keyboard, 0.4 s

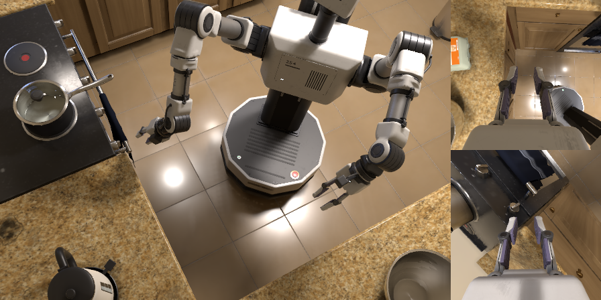R -177 1369 670, -55 83 14, 77 56 -29, 31. L 361 1124 374, -55 79 -29, -47 0 88, 30. Camera 2317, 7 91 42, 100 -8 0

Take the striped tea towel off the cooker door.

R> a47 f54 w66 i17 q10 l8 z5 L> a1
